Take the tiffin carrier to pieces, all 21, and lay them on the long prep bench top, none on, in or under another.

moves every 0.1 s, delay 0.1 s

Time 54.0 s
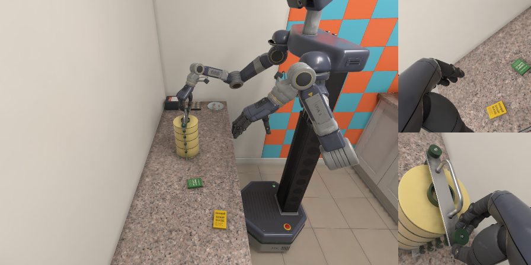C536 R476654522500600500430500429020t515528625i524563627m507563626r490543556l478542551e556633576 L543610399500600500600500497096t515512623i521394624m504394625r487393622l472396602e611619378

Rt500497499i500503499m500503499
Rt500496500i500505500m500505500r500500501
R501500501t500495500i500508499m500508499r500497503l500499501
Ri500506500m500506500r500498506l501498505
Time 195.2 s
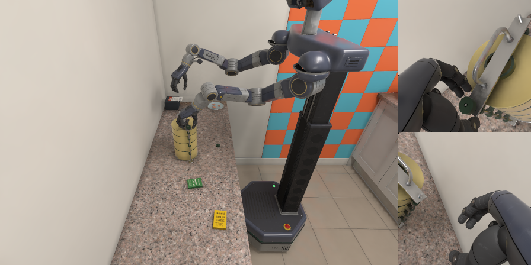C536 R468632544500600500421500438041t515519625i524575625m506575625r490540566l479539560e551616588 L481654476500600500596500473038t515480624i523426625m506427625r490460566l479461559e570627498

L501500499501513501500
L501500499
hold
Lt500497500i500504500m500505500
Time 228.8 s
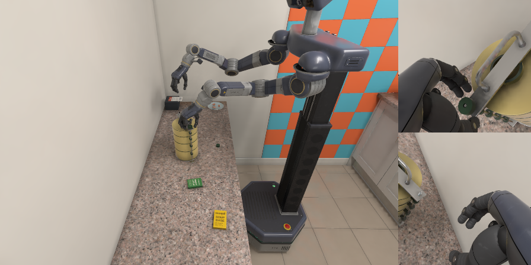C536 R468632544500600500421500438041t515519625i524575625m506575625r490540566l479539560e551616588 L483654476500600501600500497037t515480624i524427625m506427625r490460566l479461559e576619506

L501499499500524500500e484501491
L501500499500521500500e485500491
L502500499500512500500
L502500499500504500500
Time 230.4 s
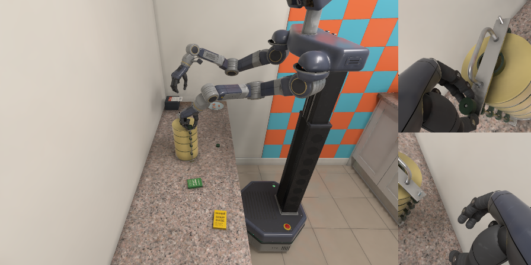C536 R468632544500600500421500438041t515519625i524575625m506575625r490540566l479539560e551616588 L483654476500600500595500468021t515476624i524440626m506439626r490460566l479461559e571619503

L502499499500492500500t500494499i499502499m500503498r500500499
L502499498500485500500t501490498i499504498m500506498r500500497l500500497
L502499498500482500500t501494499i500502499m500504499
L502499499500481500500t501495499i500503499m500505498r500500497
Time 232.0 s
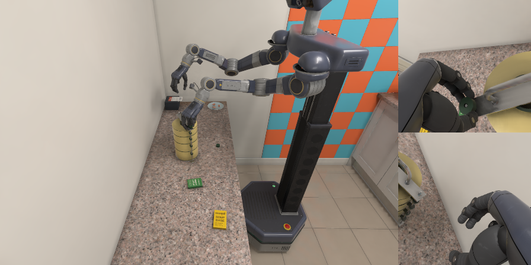C536 R468632544500600500421500438041t515519625i524575625m506575625r490540566l479539560e551616588 L483654476499600500575500566017t515472624i524441625m507439625r490458556l478458551e579617508

L503498500500481500500
L503498500501481499500
L502498500501481499500
L502498501500482500500
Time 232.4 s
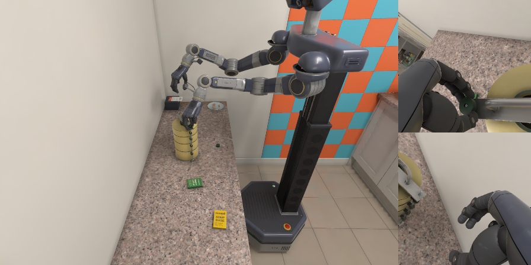C536 R468632544500600500421500438041t515519625i524575625m506575625r490540566l479539560e551616588 L483653476500600500556500583017t515472624i524441625m507439625r490457556l478458551e577616508

L502498501500482500500
L501498501501481500500
L501498501501481500500
L501498501500483499500e482488495
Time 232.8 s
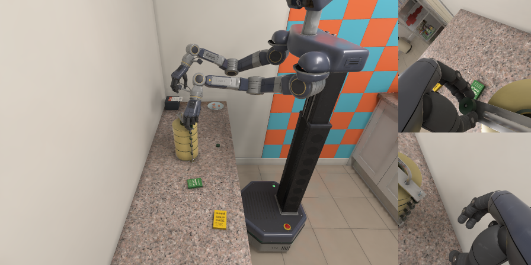C536 R468632544500600500421500438041t515519625i524575625m506575625r490540566l479539560e551616588 L483653475499600500526500597017t515472624i524441625m507438625r490457556l478458551e570613506

L501498501500490499500e488490496
L501498502
L501498501501500500500
hold
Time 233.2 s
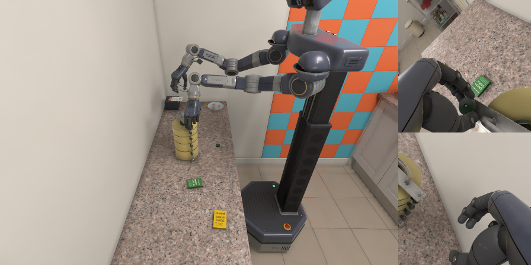C536 R468632544500600500421500438041t515519625i524575625m506575625r490540566l479539560e551616588 L483653475500600499517501599017t514472624i524441625m507438625r490457556l478458551e567611505

L501498502t502493498i499503499m499507497
Lt501497500i500501500m500502499
Lt500501500i500499500m500499500
Lt500502500i500498500m500498500
Lt500504500i500497500m500498500
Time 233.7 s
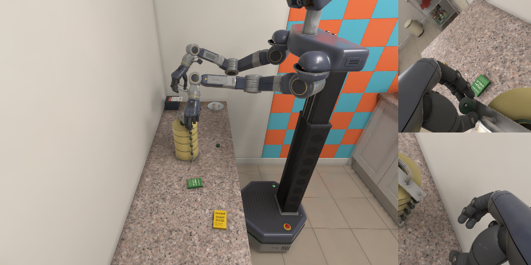C536 R468632544500600500421500438041t515519625i524575625m506575625r490540566l479539560e551616588 L483653476500600500517500599020t514473624i524439625m507436626r490457556l478458551e567611505

Lt500505500i500497499m500497499
Lt500507500i500489499m500491498r500502504l500502504
Lt500504501i500490500m500491499r500501504l500501503
Lm500494500r500502507l501502506
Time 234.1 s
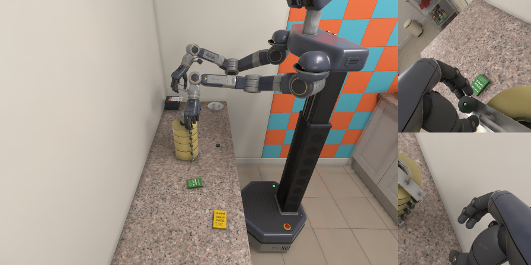C536 R468632544500600500421500438041t515519625i524575625m506575625r490540566l479539560e551616588 L483653476500600500517500598036t514479624i524429625m507427625r490458559l478459553e567610505

Lt501500500m500499500r500501504l500501503
L502500498500501500500m500501500r500500503l500500503
L503501498500507500500r500500502l500500502
L504502499500516500500r500500502
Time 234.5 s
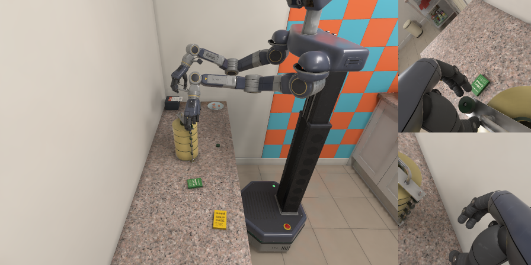C536 R468632544500600500421500438041t515519625i524575625m506575625r490540566l479539560e551616588 L483653476500600500522500598038t515479624i524427625m507426625r490459563l478460557e568611505

L503501499500526500500r500500502
L502500499500532500500r500500502l500500501e522509507
L502499498500534501500e520506507
L501499498500534501500r500501501
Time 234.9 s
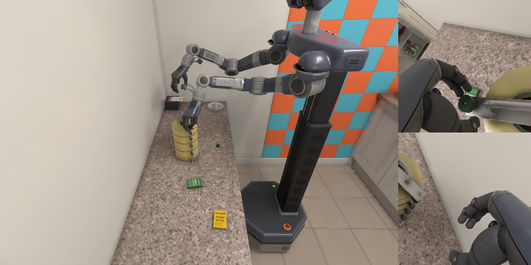C536 R468632544500600500421500438041t515519625i524575625m506575625r490540566l479539560e551616588 L484654476500600500563500578038t515479624i524427625m507426625r490459566l478460559e578616509

L501499499500533500500l501501501
L502499499500532500500
L501499498500530500500
L501500499500529500500e496499499
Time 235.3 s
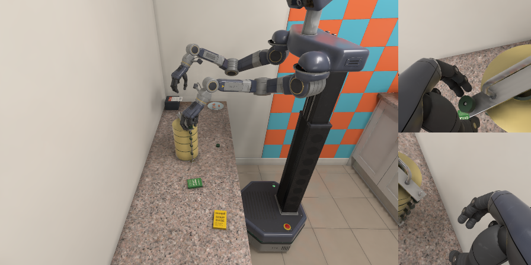C536 R468632544500600500421500438041t515519625i524575625m506575625r490540566l479539560e551616588 L484654476500600501590500544038t515479624i524427625m507426625r490460566l479461560e581617509

L502500499500528501500e493499498
L501499498500526501500e490501496
L501500498500525500500e487502493
L501500499500524500500e485501492
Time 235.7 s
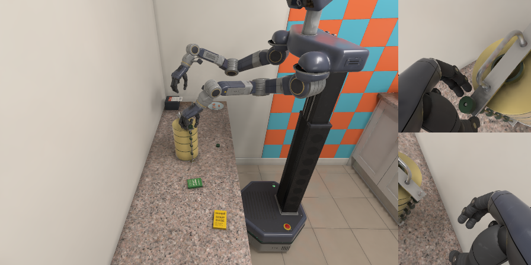C536 R468632544500600500421500438041t515519625i524575625m506575625r490540566l479539560e551616588 L484654476500600500600500500038t515479624i524427625m507426625r490460566l479461560e577617507

L502500499500523500500e485501492
L502500499500521500500e485501492
L501499499500512500500
L501499499500504500500
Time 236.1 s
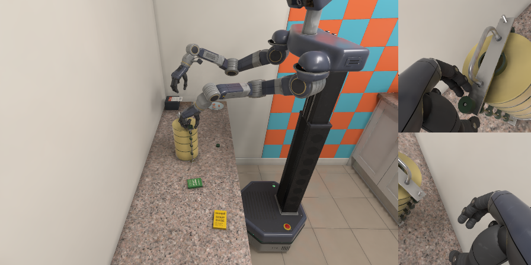C536 R468632544500600500421500438041t515519625i524575625m506575625r490540566l479539560e551616588 L484654476500600500596500472038t515479624i524427625m507426625r490460566l479461560e572617505

hold
Lt500497500i500504500m500504500
Lt500496500i500505500
Li500505500m500505500
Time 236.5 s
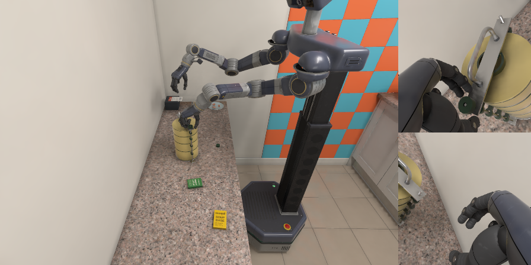C536 R468632544500600500421500438041t515519625i524575625m506575625r490540566l479539560e551616588 L484654476500600500596500471035t515478624i524429625m507428625r490460566l479461560e572617505

Lt500496500i500505500m500505500
Li500505500
Lt500497500i500505500m500505500
Lt500497500i500505500m500505500
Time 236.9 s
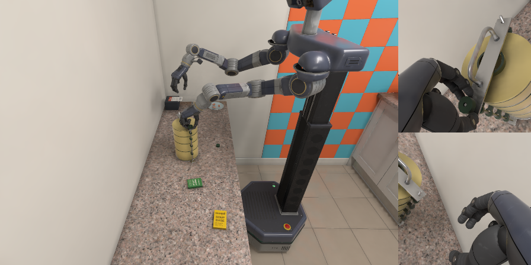C536 R468632544500600500421500438041t515519625i524575625m506575625r490540566l479539560e551616588 L484654476500600500596500471023t515474624i524436625m507434625r490460566l479461560e572617505

Lt500496500i500505500m500505500
Li500505500m499500500
Lt500499500i499501500m499501500
Lt500494499i499503499m499504499r500500498l500499499
Lt500491498i499504498m500505498r500500497l500500497
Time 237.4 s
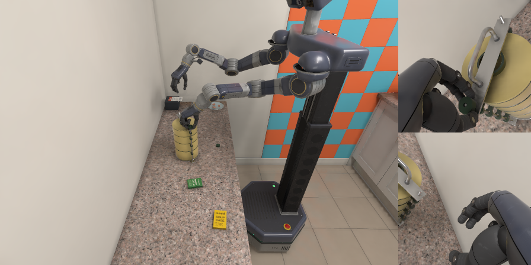C536 R468632544500600500421500438041t515519625i524575625m506575625r490540566l479539560e551616588 L484654476500600500596500471019t515472625i524439626m506437626r490460566l479461560e572617505

L502500499500498500500r500500497
L502500499500492500500t500490498i499506499m500506498r500500497l501500497
L502499499501485500500r500500497
L502499499501482500500t501491498r500500497l501499498
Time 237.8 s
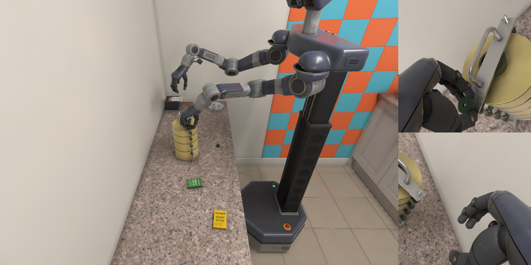C536 R468632544500600500421500438041t515519625i524575625m506575625r490540566l479539560e551616588 L484654476500600501599500483017t514471624i524440626m506437626r490460562l479461556e575617506

L501499499500481500500i499505498m500508497r500500497l500500498
L501499499499481500500t503490497i499506498l500500498e509496506
L501499499500481500500t503488497m500509497r500499497l500500498e508495506
L502499499500481500500i499507498l500499498e506497504
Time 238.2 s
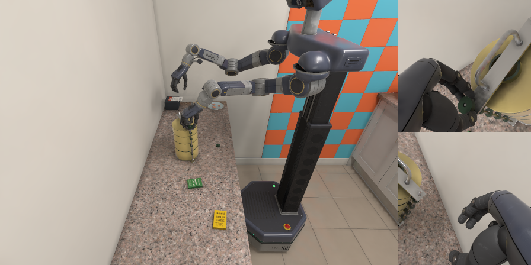C536 R468632544500600500421500438041t515519625i524575625m506575625r490540566l479539560e551616588 L483654476500600501599500512017t514470624i524440626m507437626r490460559l479461553e579616509

L502499499500481500500e505498503
L502499499500481500500t502489497i498506498r500499498l500499499e503498502
L502499499500481500500t502488496i498507497m499509496l500499499e501498501
L502499499500482500500r499499499
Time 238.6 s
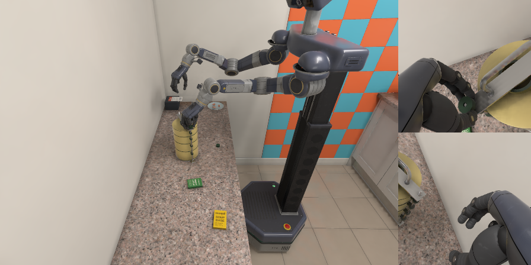C536 R468632544500600500421500438041t515519625i524575625m506575625r490540566l479539560e551616588 L483654476499600501592500540017t515470624i524440626m507437626r490459557l479459552e581615510

L502499499500482500500r499498499l500499499
L502498499500481499500t502488497
L502498499500481499500
L502498499500481500500
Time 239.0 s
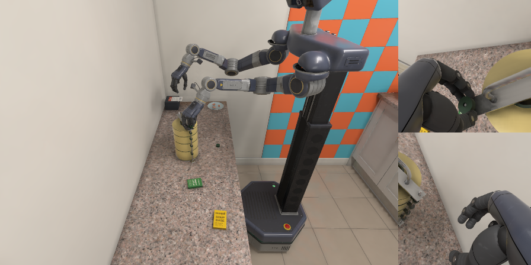C536 R468632544500600500421500438041t515519625i524575625m506575625r490540566l479539560e551616588 L483654476500600500577500564017t515470624i524440625m506437626r490457556l478458551e580615509

L502498499500481500500
L502498499500481500500
L502498499500481500500e487493498
L502498499500481500500
